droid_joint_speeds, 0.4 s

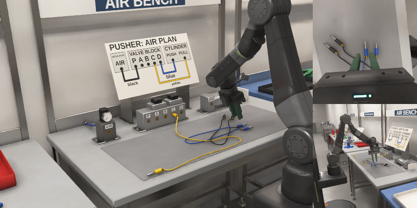R joints 0 31 99 -25 54 110, 495 -137 59, -2 -34 -94, -100 8 0, 26. Torso joints 363. Base. Camera -533 928 583, 80 -51 -30, -55 -83 -5

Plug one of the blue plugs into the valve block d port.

[0.03, 0.02, 0.03, -0.01, -0.04, 0.03, 0.77, 0.000, 0.000, 0.000, 0.000]
